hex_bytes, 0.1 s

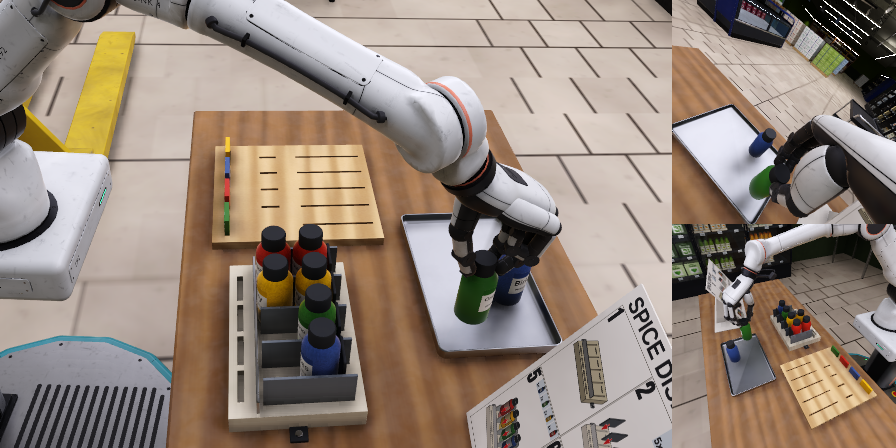R 245 648 694, 0 100 1, 93 0 36, 25, tips 21 42 176, 34 89 178, 9 87 177, -15 61 79, -31 59 72. Base. Camera 1644, 4 65 76, 100 -6 0

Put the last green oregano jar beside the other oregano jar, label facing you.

80180078C7F17F58DCEBD800800800800800800800800800800800800800800800800800800
